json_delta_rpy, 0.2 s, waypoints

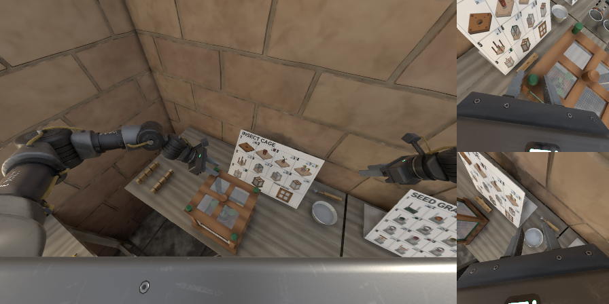R 408 -498 361, 45 21 -87, 42 -91 0, 38. L 476 56 263, 1 -68 -73, -100 -1 0, 38. Base. Head 0 52. Camera 126 0 829, 62 0 -79, 0 -100 0

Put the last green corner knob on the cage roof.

{"right": {"position": {"x": 0.1, "y": -0.1, "z": -0.1}}, "left": {"position": {"x": -2.5, "y": 12.0, "z": 19.8}}}
